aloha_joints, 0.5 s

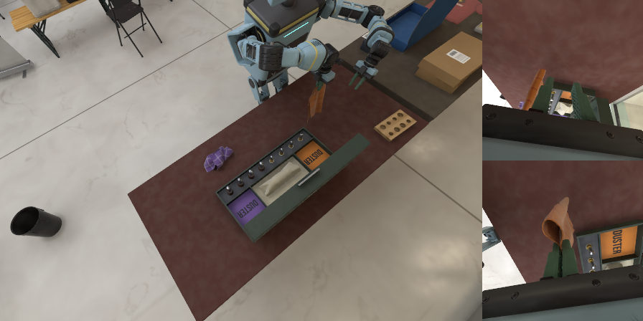R joints 133 20 -114 110 -67 70 -10, 390 -55 1081, 0 0 -100, 100 0 0, 3. L joints 84 48 -72 102 98 -73 -41, 473 159 1013, 0 -50 -87, 100 0 0, 30. Torso joints 494. Base. Camera 907 -869 2036, -41 21 -89, 60 79 -9
[1.474, 0.843, -1.257, 1.783, 1.704, -1.278, -0.707, 0.27, 2.317, 0.347, -1.987, 1.922, -1.171, 1.220, -0.170, 0.02, 0.494, 0.000, 0.000, 0.000]

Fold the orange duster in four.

[1.473, 0.841, -1.257, 1.774, 1.706, -1.278, -0.715, 0.27, 2.313, 0.342, -1.987, 1.913, -1.169, 1.222, -0.174, 0.00, 0.494, 0.015, 0.011, 0.002]
